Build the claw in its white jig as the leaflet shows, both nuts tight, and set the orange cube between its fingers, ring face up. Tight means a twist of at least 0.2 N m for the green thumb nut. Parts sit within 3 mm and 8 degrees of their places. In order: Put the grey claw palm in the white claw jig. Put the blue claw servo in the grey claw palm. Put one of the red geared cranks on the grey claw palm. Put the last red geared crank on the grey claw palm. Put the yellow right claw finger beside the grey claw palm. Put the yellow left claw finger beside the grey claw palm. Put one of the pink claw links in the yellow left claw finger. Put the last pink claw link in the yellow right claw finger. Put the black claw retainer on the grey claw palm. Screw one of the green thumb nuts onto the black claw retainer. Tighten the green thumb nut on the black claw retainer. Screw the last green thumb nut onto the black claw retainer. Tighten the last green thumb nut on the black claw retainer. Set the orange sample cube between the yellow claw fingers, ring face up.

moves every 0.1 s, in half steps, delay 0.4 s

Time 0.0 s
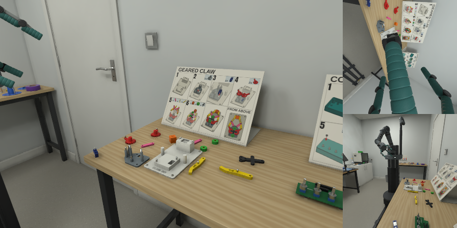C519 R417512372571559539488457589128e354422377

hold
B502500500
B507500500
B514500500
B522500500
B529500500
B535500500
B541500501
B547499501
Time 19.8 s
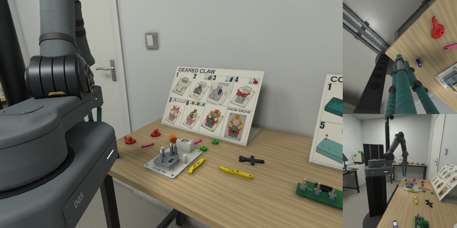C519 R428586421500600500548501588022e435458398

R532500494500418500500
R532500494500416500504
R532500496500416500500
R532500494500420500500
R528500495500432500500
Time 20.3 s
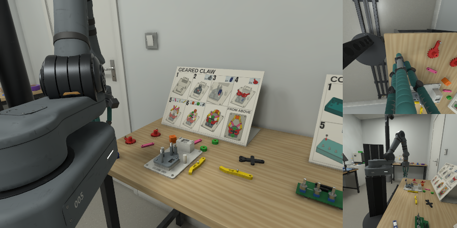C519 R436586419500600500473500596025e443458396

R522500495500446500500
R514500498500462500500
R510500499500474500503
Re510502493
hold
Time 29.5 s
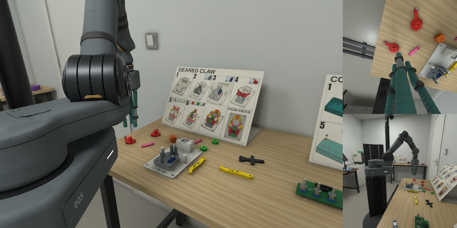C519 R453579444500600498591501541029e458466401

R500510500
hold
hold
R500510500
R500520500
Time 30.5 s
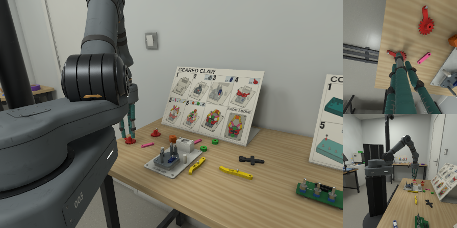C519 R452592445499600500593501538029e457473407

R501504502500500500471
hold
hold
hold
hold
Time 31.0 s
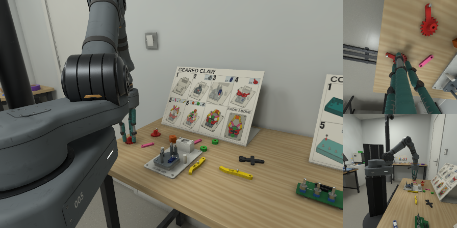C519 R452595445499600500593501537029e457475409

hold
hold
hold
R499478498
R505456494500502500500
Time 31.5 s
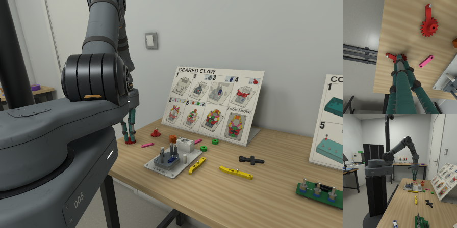C519 R452595446499600500593501537014e457475409

R526450469499514498500
R550460440500526500500
R566472425500534500500
R571482419498536501500
R569488420498536501500
R569490420498536501500
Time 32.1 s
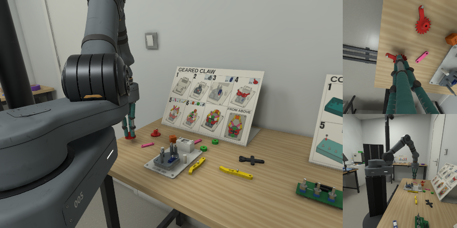C519 R456587441500600500595500531014e461467400

R572488416498538501500
R571488419498536501500
R560492431497530499500
R546496446497524499500
R529504466497516499500
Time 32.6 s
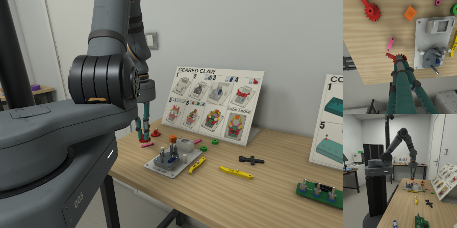C519 R475583420499600501600501498014e474459384

R515508483498508501500
R506508494498504501500
hold
hold
hold
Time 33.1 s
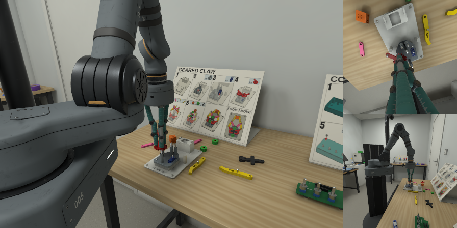C519 R487582405499600500597501475014e481457376

hold
R500502500
R500504500502498499500
R501504502
R501504502
R500506500
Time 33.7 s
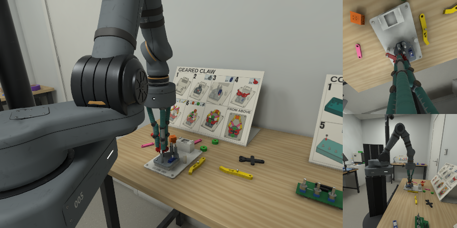C519 R488582405499600500597501474014e481457376

R500508500
R500510500
R500510500
R500510500
R500508500
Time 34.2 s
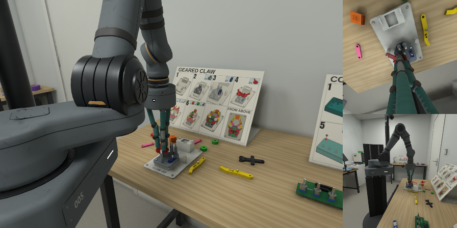C519 R488584405500600500597501475014e482458377

hold
hold
hold
R500502500500500500510
hold
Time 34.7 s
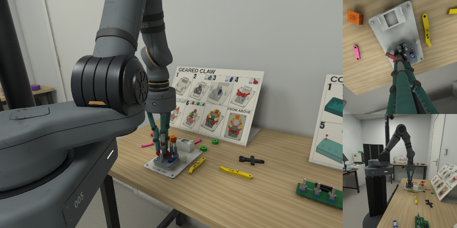C519 R488586405500600500597501475014e482459379

R500500500
hold
R500486500
R500466500
R495462525500486500500
R487480565500460500500
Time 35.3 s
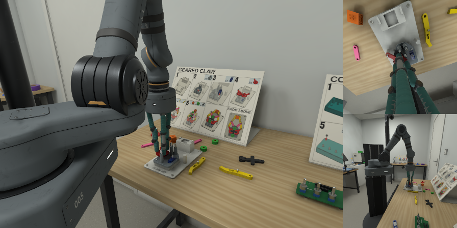C519 R488586405500600501597501475024e482459379

R481502598497440499503
R480514609497432499500
R480518609500430500500
R481520605502432499500
R479520605502434499500
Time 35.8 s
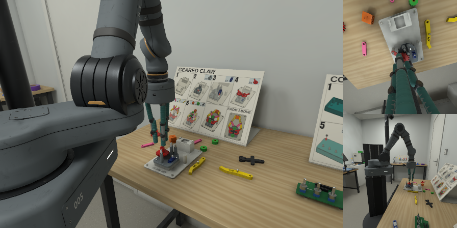C519 R486580413499600501600501494024e479459382

R480520609502432499500
R481520600504438499500
R486516582504448499503
R489510558502462499500
R494506540502474499500
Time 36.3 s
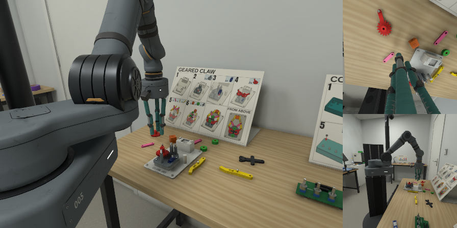C519 R480585442499600498584502555027e475473402

R495504525502486499500
R499502511502494499500
hold
hold
R500508500
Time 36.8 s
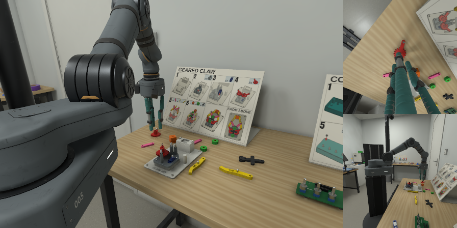C519 R477589460500600499557501582030e472482412

R501518502
R501524502
R500526500503502501500
R500520500
R502512499
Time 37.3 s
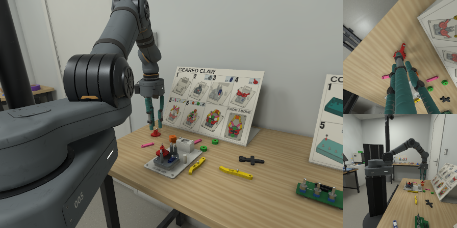C519 R477590460500600499556501583030e472483413

R502508499
R500506500500500500470
hold
hold
hold
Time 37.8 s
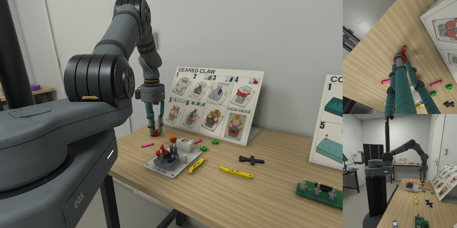C519 R477595461499600500557500582030e473485414

hold
hold
hold
hold
hold
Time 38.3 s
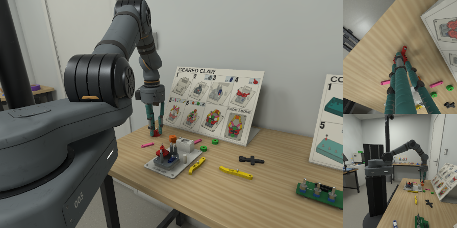C519 R477596461499600500556500583025e473486414

hold
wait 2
R500476500
R502448499
R503418495500502500500
R504402486498508501500
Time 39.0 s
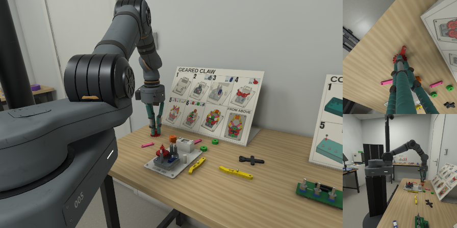C519 R477596461499600500556500583014e473486414

R513418454498526501500
R524448417497546499500
R531474394498560501500
R532488389499564503500
R534496389496566501500
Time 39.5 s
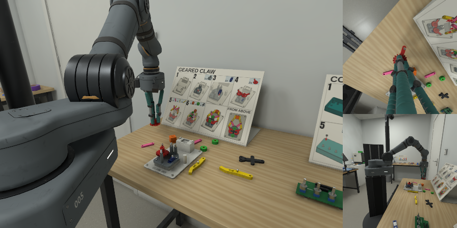C519 R478580460499600501558499581014e472476408

R534498389496564501500e516458432
R534502389498564501500
R533508387498566501500
R533512387498564501500
R532516396498560501500
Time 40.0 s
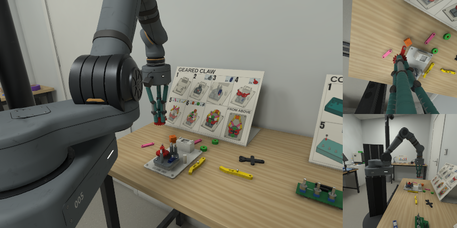C519 R486572431500600501593499536014e478459384

R523532426498544501500
R512546458498526501500
R505544484
R503532495
R500516500500500500500
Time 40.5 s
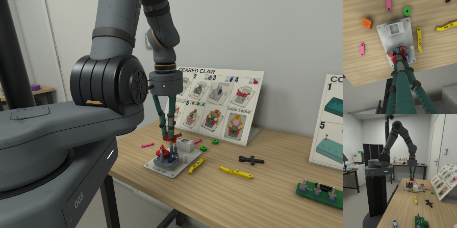C519 R495575402500600501598500479014e484454369

hold
hold
hold
hold
R500502500500496500500
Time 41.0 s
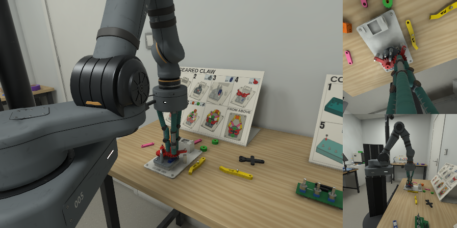C519 R496583399500600500596500471014e487457374

R498504501500492500500
R498506501
R499506498
R499506498
R500508500
R500510500500502500500
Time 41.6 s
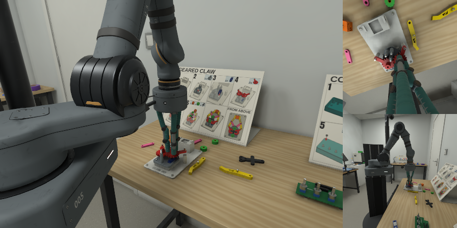C519 R496584399500600500597500475014e487457374

R501510502500504500500
R500506500500504500500
hold
hold
R500500500
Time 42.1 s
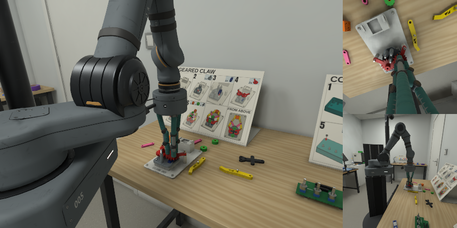C519 R496586399500600500596500474014e487458376

hold
hold
hold
R500500500500500500510
hold
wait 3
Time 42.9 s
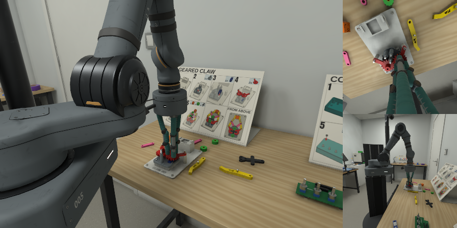C519 R496586399500600500596500473014e487458376

R500484500
R504462499
R534466489500496500500
R571486478500492500505
R597506469498490501500
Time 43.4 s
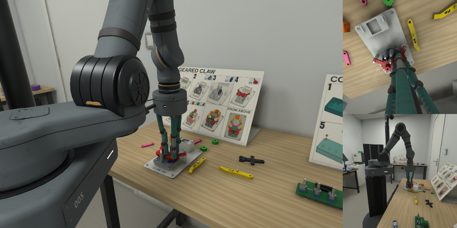C519 R496585399500600500596500473024e487458375

R603518468498490501508
R601522468500488500500
R601522468501488497503
R601522468499488498500
R601522468499488498500
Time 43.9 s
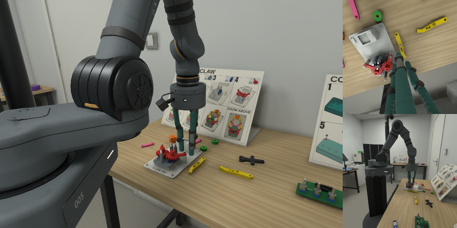C519 R514582393499600500598501480032e497458367

R588518472499490498500
R571514478499492498503
R550510486
R534508489501498497500
R517504495501498497500
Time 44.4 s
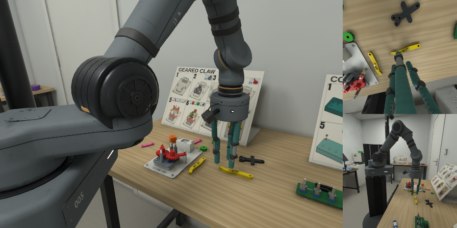C519 R540588385499600500600501490035e515467362

hold
hold
hold
R500510500
R498520501
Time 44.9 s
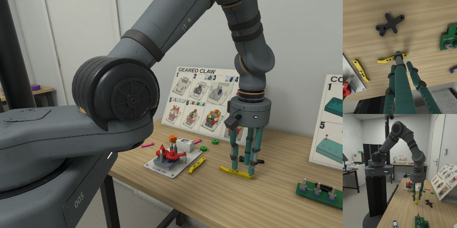C519 R548590382499600500600501493038e519470360

R498526501
R499526503
R499520503
R498514501
R500508500
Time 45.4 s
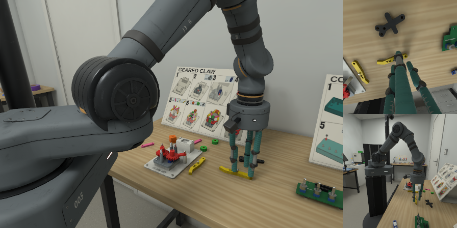C519 R548593383500600500600500493038e521472361

R500504500500500500472
R500502500
hold
hold
hold
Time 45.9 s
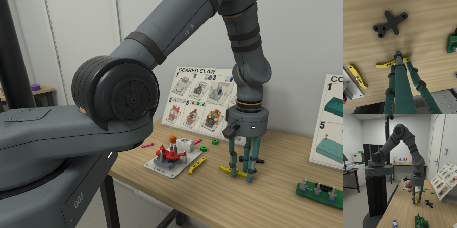C519 R548597383500600500600500493038e522474362

hold
hold
hold
R500478500
R496456501500504500500
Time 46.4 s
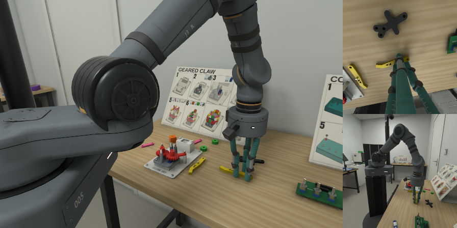C519 R548597383500600500600500493022e522474362

R471446515500524500500
R445450532498546501500
R426464546498562501500
R417480549499570503500
R415488550501572502500
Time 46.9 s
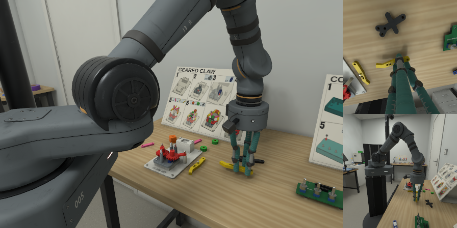C519 R545590384500600501599500486022e517469361

R415488550501574502500
R414488552500574500500
R417488549500572500500
R429490541501562502500
R447496531501548502500
